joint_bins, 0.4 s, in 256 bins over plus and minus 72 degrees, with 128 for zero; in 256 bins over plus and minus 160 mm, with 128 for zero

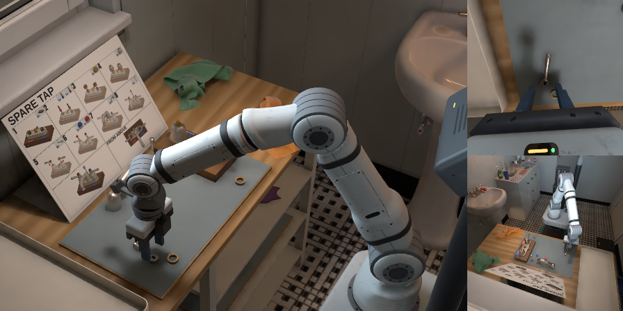R joints -28 25 99 0 57 25, 531 248 59, 0 0 -100, 5 -100 0, 42. Torso joints 296. Base. Camera -123 968 1215, 39 -63 -67, -84 -54 1

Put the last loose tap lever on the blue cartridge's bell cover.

128 131 131 128 122 128 97 128 128 128 128
